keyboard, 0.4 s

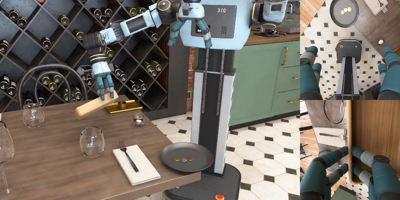R -167 398 1028, 24 89 -38, -33 45 83, 0, tips 19 -8 130, 19 7 131, -19 7 130, -19 -8 130. L 140 181 989, 0 100 0, -93 0 36, 112, tips 19 66 131, 19 -66 131, -19 -66 131, -19 66 131. Camera 582, 0 37 93, 100 0 0

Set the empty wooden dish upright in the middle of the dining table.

R> a35 f29 w4 i4 q12 j11
